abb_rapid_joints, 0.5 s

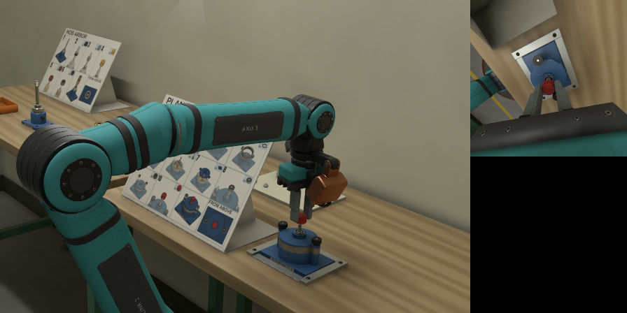R joints 62 -29 123 0 86 98, 202 -269 113, 0 0 -100, 33 -94 0, 25. Base. Camera -1027 165 696, 92 -21 -33, -20 -98 5
MoveAbsJ [62.3,-28.9,123.1,-0.1,85.7,98.2], vmax, fine, tool0;
g_MoveTo 24.9;
Set_base [0.0,0.0,0.0];

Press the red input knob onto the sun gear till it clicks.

MoveAbsJ [62.2,-28.9,124.4,-0.1,84.4,98.3], vmax, fine, tool0;
g_MoveTo 16.7;
Set_base [0.0,-0.2,0.0];
